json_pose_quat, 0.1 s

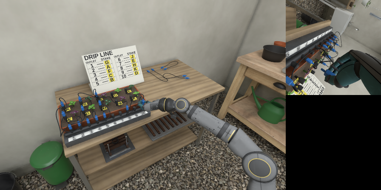R 687 130 1021, 94 4 -34, -4 100 -1, 8, tips 13 28 104, 17 49 105, 3 49 105. Base. Camera 153 366 1544, 71 -31 -63, -40 -92 0
{"arm": {"position": [0.687, 0.130, 1.021], "rotation": [0.572, -0.020, 0.820, 0.008], "gripper": 0.008, "thumb": [0.013, 0.028, 0.104], "index": [0.017, 0.049, 0.105], "middle": [0.003, 0.049, 0.105]}, "base": [0.000, 0.000, 0.000]}

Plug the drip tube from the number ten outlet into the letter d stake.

{"arm": {"position": [0.692, 0.130, 1.066], "rotation": [0.574, -0.019, 0.819, 0.008], "gripper": 0.000, "thumb": [0.015, 0.044, 0.099], "index": [0.017, 0.039, 0.101], "middle": [0.003, 0.044, 0.103]}}
